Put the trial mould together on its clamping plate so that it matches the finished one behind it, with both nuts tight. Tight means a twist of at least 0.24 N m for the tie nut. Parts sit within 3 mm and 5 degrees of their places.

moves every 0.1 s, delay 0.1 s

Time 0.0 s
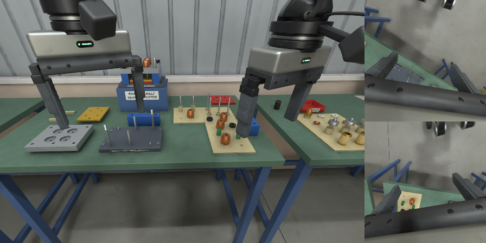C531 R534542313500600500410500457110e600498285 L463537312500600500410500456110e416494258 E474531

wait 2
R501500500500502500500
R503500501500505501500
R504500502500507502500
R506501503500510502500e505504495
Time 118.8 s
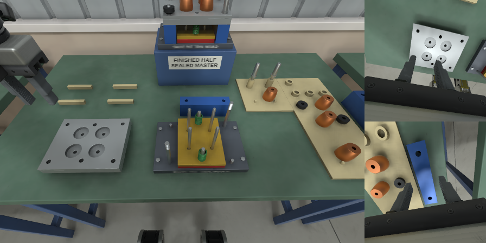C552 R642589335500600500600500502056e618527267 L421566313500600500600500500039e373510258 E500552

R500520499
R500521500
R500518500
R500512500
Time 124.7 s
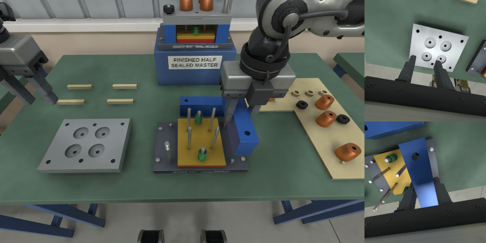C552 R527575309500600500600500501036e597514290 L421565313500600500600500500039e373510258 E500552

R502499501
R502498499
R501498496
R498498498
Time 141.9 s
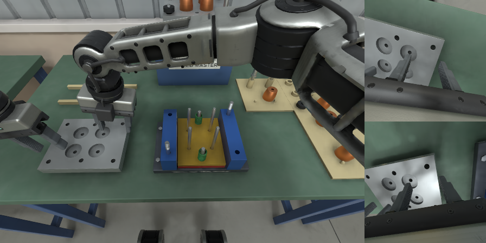C552 R451596316483599499598517502058e530528304 L415596301517599500402517498058e367529241 E500552

R500513499 L500512500
R500508500 L500508500
hold
R500501500
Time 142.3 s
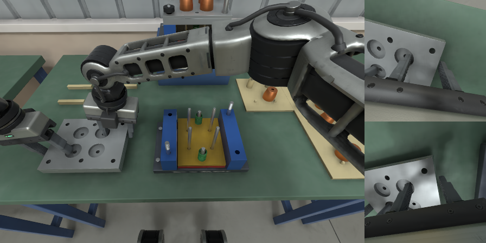C552 R451601315483598499598517502058e530530304 L415601301517599500401517499058e367529242 E500552

R500500500501501500460 L500500500500500500460
R500500500500501500460 L500500500500500500460
R500500500500500500460 L501500500500500499460
R499500500500500501490 L501500500500500499490
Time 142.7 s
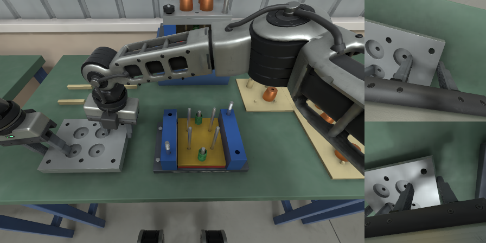C552 R451601315483599500599517502049e530530304 L415601301517599500401517498049e367529242 E500552

R499499500500500501490 L501499500500500499490
R499499500500500501490 L501499500500500499490
R499497500 L501497500
R499494500 L501494500
R499491500 L501491500
R500488500 L501488500
R500488500 L501489500
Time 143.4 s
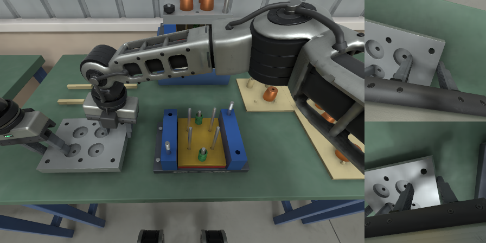C552 R451600315483599499599517502049e530529304 L415599301517599500401517498049e367529242 E500552

R500490500 L501492500
L501493500
hold
L501496500
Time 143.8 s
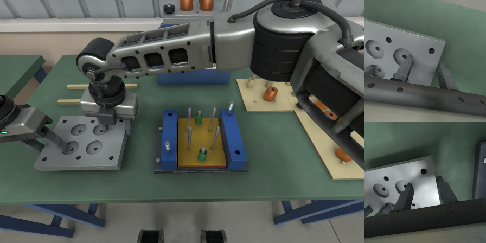C552 R451597315483599500599517502049e530528304 L415597301517599500401517498049e367529241 E500552

R500496499 L501495500
R500488499 L501488499
R502479500 L503479499
R507469500 L508469500
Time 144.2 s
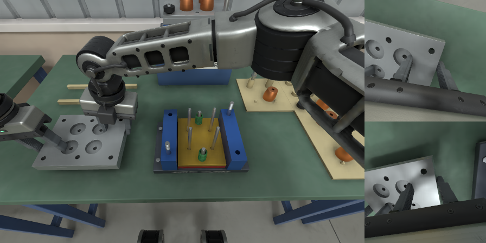C552 R451595315483599500599517502049e531526304 L415594301517599500401517498049e367529241 E500552

R515462500 L516462500
R525461500 L526461500
R533464500e534477503 L534463500
R538468500e539478501 L539468501
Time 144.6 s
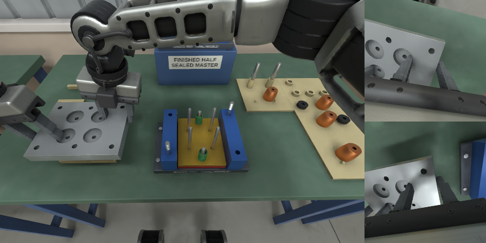C552 R460580316483599500599517502049e542516305 L423580301517599500401517498049e368524247 E500552

R542472500 L543472501
R544476500 L545476500
R546479500 L546479500e519475535
R547482499 L548482501e523473536
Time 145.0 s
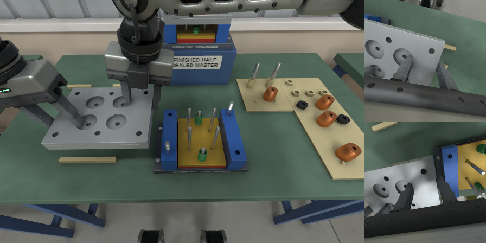C552 R478569316483599500599517502049e561510304 L441569301516599500401516498049e374514262 E500552

R547484500 L548484501e528475536
R548486500 L548486501e530478534
R548489499 L549489500e534480533
R549492499 L549492500e537482531
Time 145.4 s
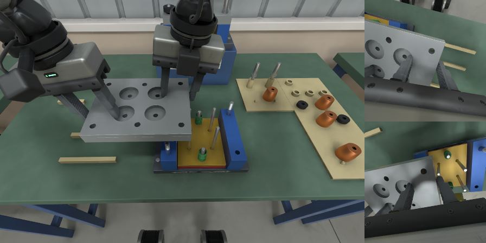C552 R499564316483599500599517502049e581509298 L462564302516599500401516498049e388503278 E500552

R548495500 L549494501e539485529
R545499500 L546498501e539489526
R540503499 L541503500e537495522
R529508499 L529507500e526499515
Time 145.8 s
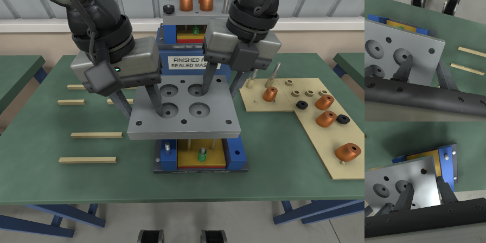C552 R519564317483599500599517502049e597512289 L483564302516599500401516498049e405499291 E500552

R517510499 L517509500e516502509
R506507499 L507507500501500497500e506502503
R501504499 L502503500
hold
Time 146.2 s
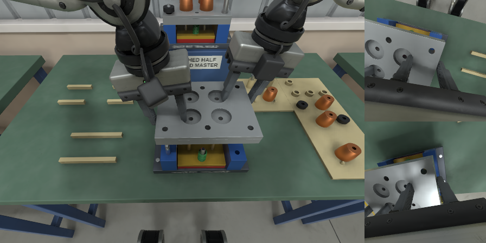C552 R526568317484599500599516502049e601515287 L490568302517599500401517498049e410499293 E500552

hold
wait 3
R499498499 L501496499
hold
hold
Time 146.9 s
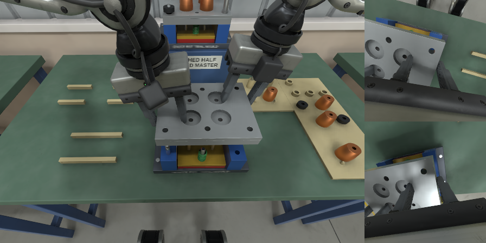C552 R526569317484599500599516502049e601515287 L489568302516599500401516498049e410499293 E500552

hold
R499502499 L501500500
R499506499 L500504500501501497500
R499506499 L501504500
R499503499 L501501500
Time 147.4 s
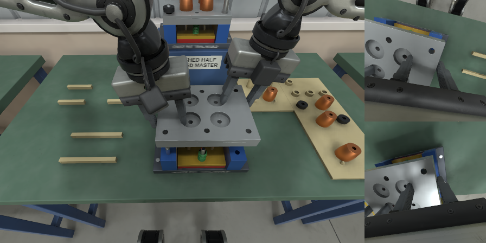C552 R526571316483599500599517501049e601516287 L489571302517599500401517498049e410500294 E500552

R499501499 L501500500
R499501499 L501500500
R499501499 L501500499
R499501499 L501500499
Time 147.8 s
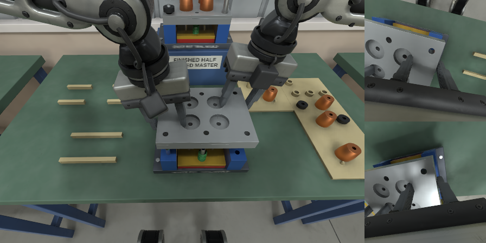C552 R526573317483599500599517501049e601517287 L489572302517599500401517499049e410501294 E500552

R499502499 L501500499
R499501499 L501500500
R500501499 L501500500
R499501499 L501500499
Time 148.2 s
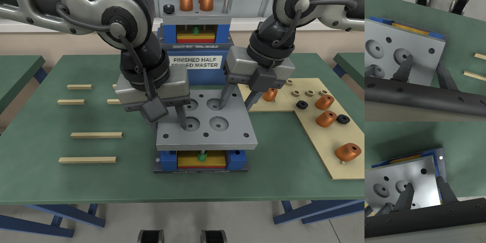C552 R526574317484599500599516501049e601517287 L489574302517599500401517499049e411502295 E500552

R499504499500500501500 L501502499
R499506499 L501505500
R499508499 L501507500
R499508499 L501507499
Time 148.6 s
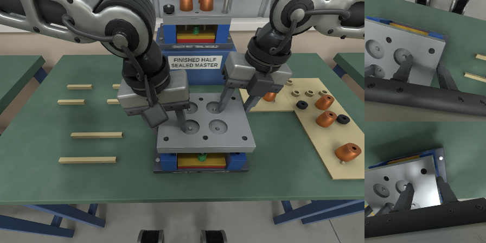C552 R526578317484599500599516501049e601519288 L489578302517599500401517499049e411503296 E500552

R498506499 L500504499
R498503500 L499501500
R499500500 L501499501
R501499500 L502498501
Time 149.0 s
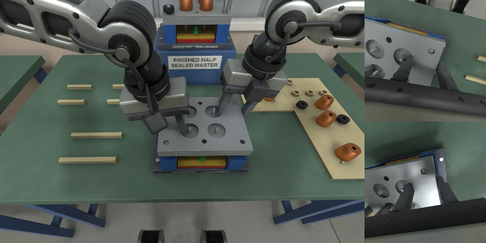C552 R526580317484599500599516501049e601520288 L489580302517599500401517498049e411505296 E500552

R501499499 L502497499
R500498498 L502497498
R498498498 L500497499
R497498500 L499497500
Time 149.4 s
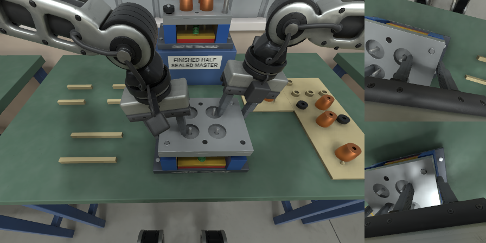C552 R526581316483599500599517501049e601520288 L489580302517599501401517499049e411505296 E500552

R499498500 L500497501
R500498500 L502497501
R500499500 L502498500
R499499499 L501498500
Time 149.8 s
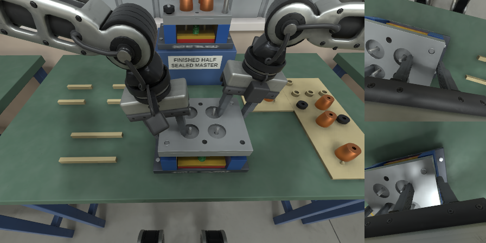C552 R526581317484599500599516501049e601521288 L490581302517599500401517498049e411505297 E500552

hold
hold
hold
R499499499 L501498499
R499501499 L501500499
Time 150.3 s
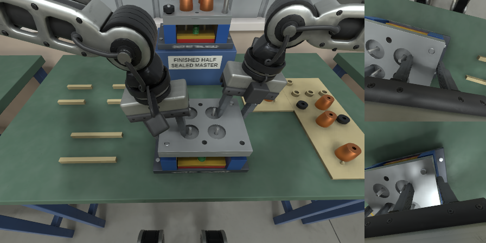C552 R526582317484599500599516501049e601521288 L489581302517599500401517499049e411505297 E500552

R499502499 L501501500
R499502499 L501500500
R499502499 L501501500
R499502499 L501501500
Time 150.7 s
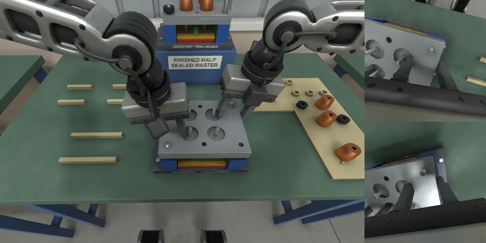C552 R526584316484599500599516501049e601522288 L489583302517599500401517499049e412506297 E500552

R499502499 L501501500
R499502500 L501501500e502500500
R499501500 L501501500e503498499
R499500499 Le501500500
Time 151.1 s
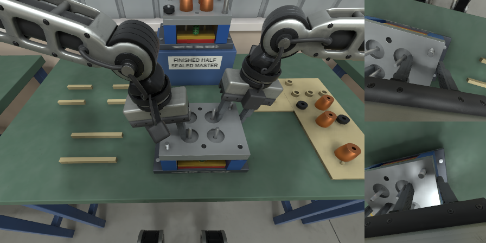C552 R526586317484599500599516501049e601523288 L489586302517599500401517498049e412506298 E500552

R499499499 L500498500
R499499499
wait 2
R499501499500500501510 L501500500500500500510
R499501499500500501507 L501500500500500500507
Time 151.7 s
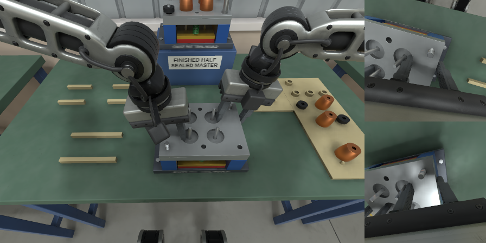C552 R526586317484599500599516501049e601523288 L490585302517599501401517499054e413506298 E500552

hold
hold
R501499500 L499499499
R501495500 L499495499
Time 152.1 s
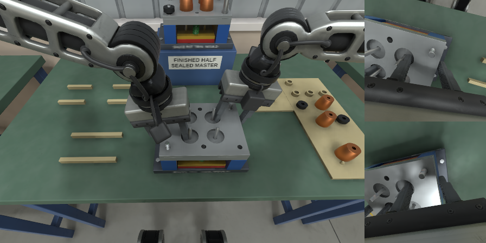C552 R526586317483599500599517501056e601523288 L490585302517599501401517499056e413506298 E500552

R501487500 L499487499
R500479500e500487498 L499479499
R505473506500500500478 L497474501500494500500
R514470515500500499500 L491471502500483501500
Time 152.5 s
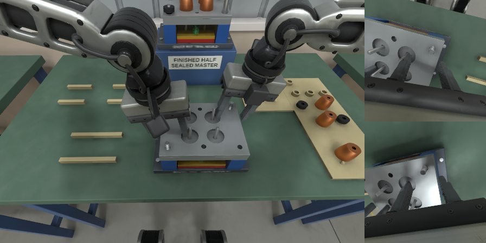C552 R526579317483598500598517501056e602519287 L489579302517598501402517498056e411502295 E500552

R525475528500500497500 L485476503499471501500
R535486539500500496500 L480485504499462502500
R540496545500500496500 L477492505498457502500e492485486
R542500547500500496500 L476495505498456502500e492484485
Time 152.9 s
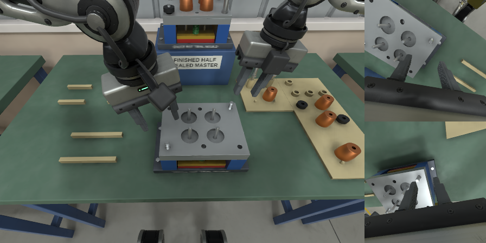C552 R539570331487599500599513501034e603517286 L482570304513599507413515453056e406495289 E500552

R543501547500500495500 L475495505498455502500
R542502548500500495500 L475495504498455502500
R542504548500500495500 L475496504498455501500
R543505547501499495500 L474497504497455501500e491492487
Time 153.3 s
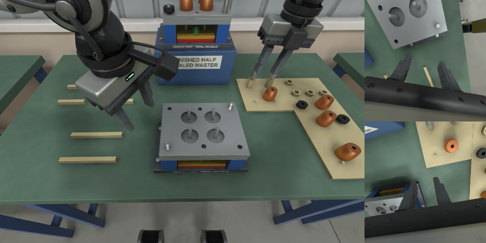C552 R557571351493600499600507501034e597518291 L471568306504599510462511408056e401491283 E500552

R540506544501499495500 L474496503497456500500e491492486
R534508539501500496500 L474496503498457500500e489494486
R526508531501500497500 L474497503498457500500e488497486
R517508520501500497500 L473497503497457499500e487500486
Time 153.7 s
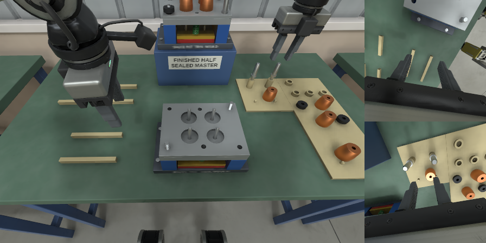C552 R573574369498600499600502502034e585521299 L460566307498600507528508404056e396489277 E500552

R509507511 L472496504497456499500e480509487
L471496504498455499500e475520489
R501501502 L468497504499455499500e474522486
L465497505499456498500e475523483
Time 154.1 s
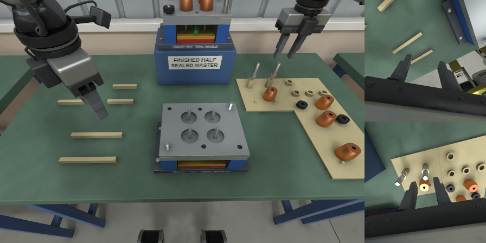C552 R577576373500600500600500502034e581522301 L447565308498600502582503443056e386496271 E500552

L461498506499459498500e473526479
L455499507499466498500e474528476
L455501507500477499500
L466504505500490500500
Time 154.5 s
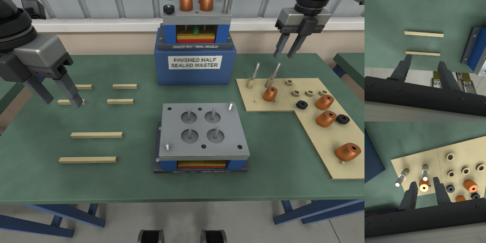C552 R577576373500600500600500502034e581522301 L429564311501600500600499496056e375507260 E500552

L479505504
hold
hold
hold
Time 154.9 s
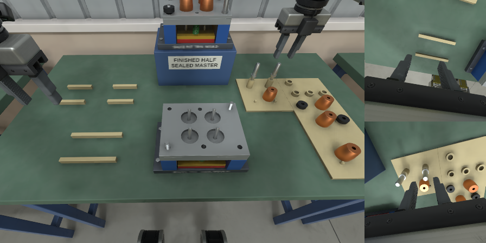C552 R577576373500600500600500502034e581522301 L421566313501600500600499500056e374510258 E500552

hold
L500500500
R500500501
hold
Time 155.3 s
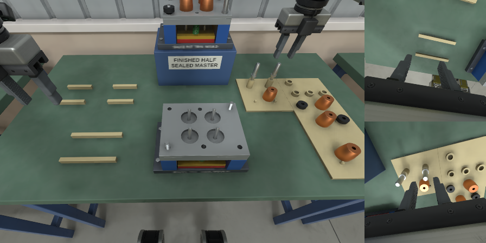C552 R577576373500600500600500502034e581522301 L421565313500600500600500500056e373509258 E500552

hold
hold
R500508500
R500517499
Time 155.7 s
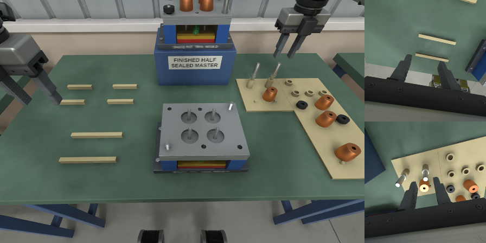C552 R577577374500600500600500502034e581523301 L421565313500600500600500500056e374509258 E500552

R501524499499500500500
R501525499
R500520500
R500514500
